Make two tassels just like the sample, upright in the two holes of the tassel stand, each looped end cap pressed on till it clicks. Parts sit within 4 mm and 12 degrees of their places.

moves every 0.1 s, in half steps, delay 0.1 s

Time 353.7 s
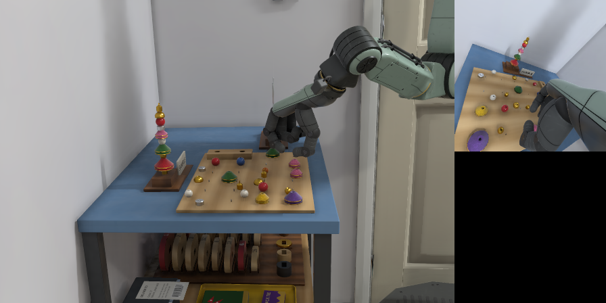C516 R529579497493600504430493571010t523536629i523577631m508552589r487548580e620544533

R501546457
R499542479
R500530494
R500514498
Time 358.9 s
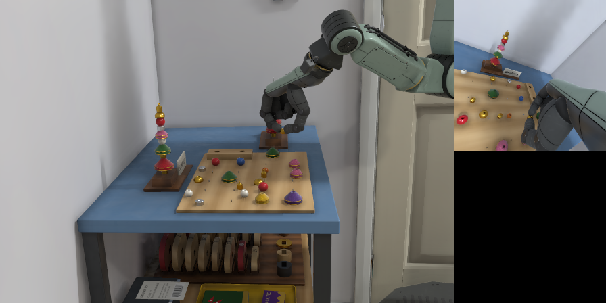C516 R528571525495600504428494570001t522540629i525568631m508553581r487549572e626545541

R501462599502498500500m500500497r500501497
R501460599502498500500i501495497
R503460600m500500498
R502460598502498500500
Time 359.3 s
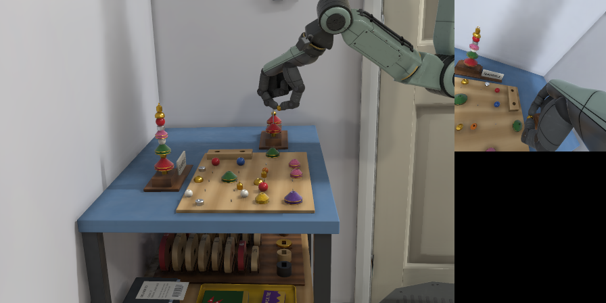C516 R528563545495600504427494568001t522540629i525568631m508553578r487551569e630546545

R502460596
R502462596502498500500
R501466593
R500468589502498500500
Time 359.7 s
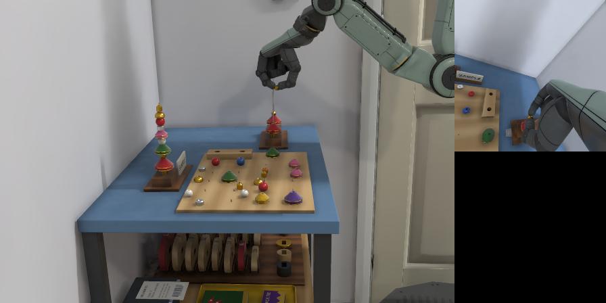C516 R529554569495600503426494566001t522540629i525568631m508553577r487551569e628546547

R500476572
R503486554
R502494540
R503498530
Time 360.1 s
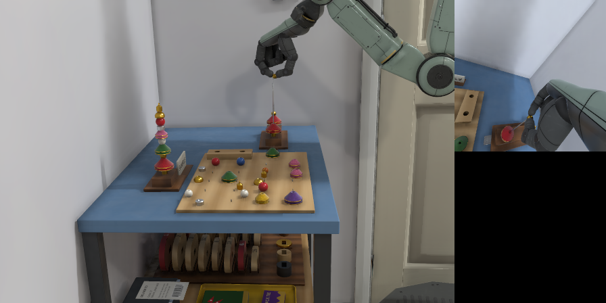C516 R529549584495600504425494566001t522540629i525568631m508553577r487551569e624545549

R502500517
Rt501504499r500501499
Rt500503499i500497498m500500502r500500501
Rm500500503r500499502
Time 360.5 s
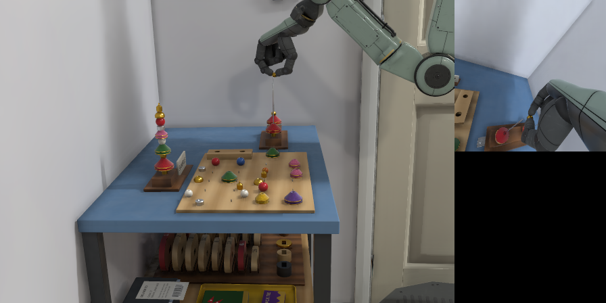C516 R529549587495600504425494566001t522540629i525568631m508553577r487551569e623545550

Rt500503499m500500504r500499503
R497502497
R495506497
R493506496
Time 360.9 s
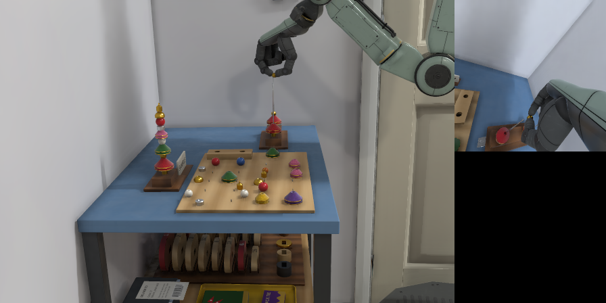C516 R529549586495600504425494566001t522540629i524568631m508553581r487550571e623545550

R495506497m500500501r500499501
R495504497
R497504497
R499504498
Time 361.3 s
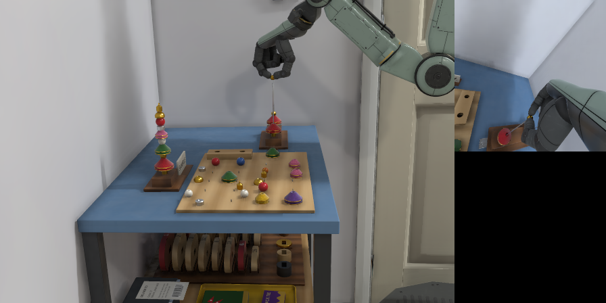C516 R527551586495600504425494566001t522540629i524568631m508553582r487549572e623545550

R500506498
R500506500
R500504500
R500504500
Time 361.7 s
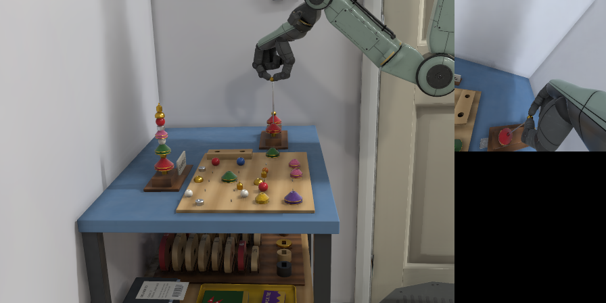C516 R527552586495600504425494566001t522540629i524568631m508553582r487549572e624545550

R500504500
R500504500
R500504500
R500504500
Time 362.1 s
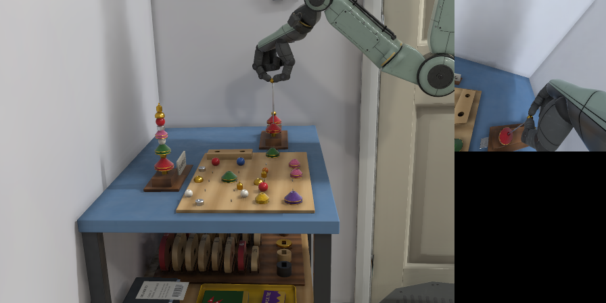C516 R527553585495600504425494566001t522540629i524568631m508553582r487549572e624545549

R500504502
R500506502
R502506500
hold
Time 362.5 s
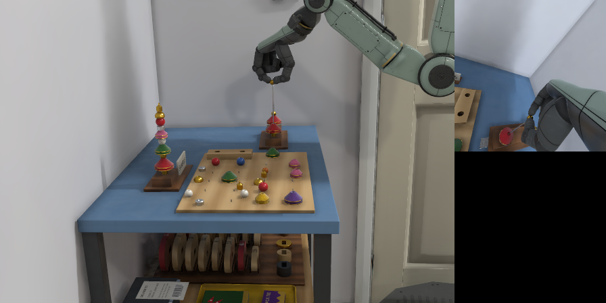C516 R527554586495600504425494566001t522540629i524568631m508553582r487549572e625545549

R500500500
hold
hold
R500512500498500501500
R500524500495500505500
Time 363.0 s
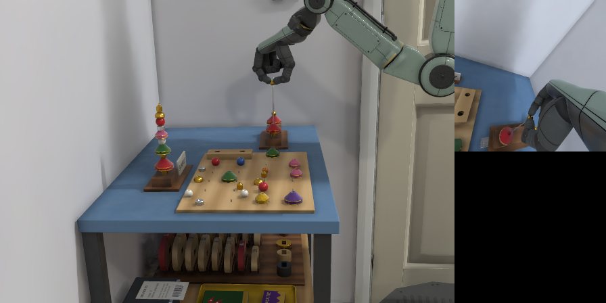C516 R527554586495600504425493566001t522540629i524568631m508553582r487549572e625545549

R500530500489498512500
R502532500481498518500
R504536501476498521500
R501538502474498522500
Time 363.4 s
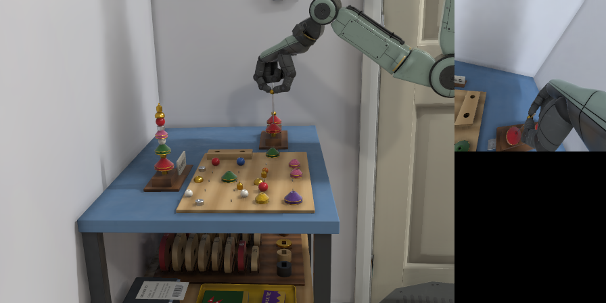C516 R527561585486599493425494566001t522540629i524568631m508553582r487549572e632546548

R501544502478500521500t501504499i501496498
R501554502486500515500i501495498m500500499r500501499
R500560500492500508500i501495497m500500498r500501498
R500560498497500503500i500496498
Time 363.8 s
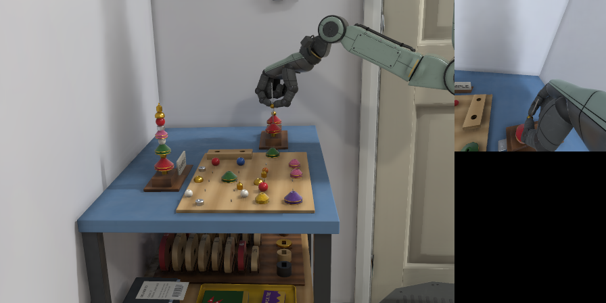C516 R526572585474594479425494566001t523540629i525568631m508553581r487550572e640546544

R502548499t500501499i500499499m500500501r500499500
R500528500t500500499i500501500r500499502
R500514500t500499500
Ri500501500r500500501
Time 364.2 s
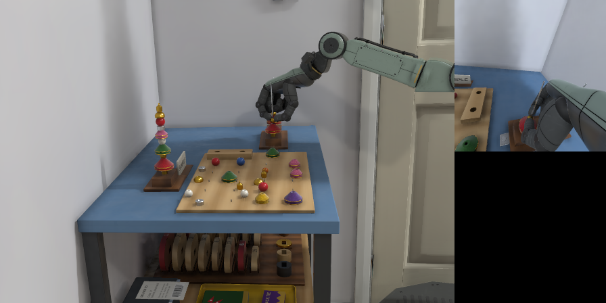C516 R526580585473594478425494566002t523540629i524568631m508553581r487549572e643545543

Rt500498500i500502500
R500500500t500496500i500504500
Rt500493501i499508500m500500502r500500502
Rt500495500m500499505r500499504
